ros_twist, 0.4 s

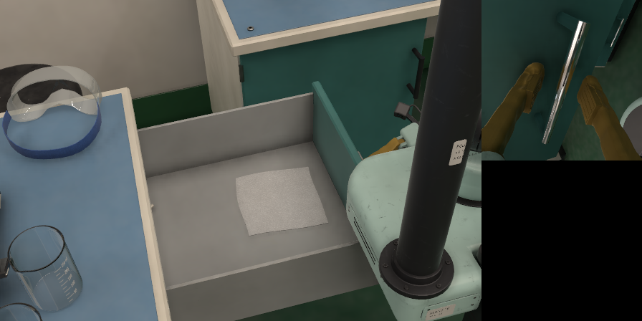R 265 58 53, 0 90 -44, 0 -44 -90, 36. Camera -450 407 889, 70 -11 -71, -23 -97 -7

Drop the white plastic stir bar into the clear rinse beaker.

twist: {linear: {x: 0.003, y: -0.059, z: 0.043}, angular: {x: 0.01, y: 0.00, z: 0.01}}
gripper: {position: 0.036}
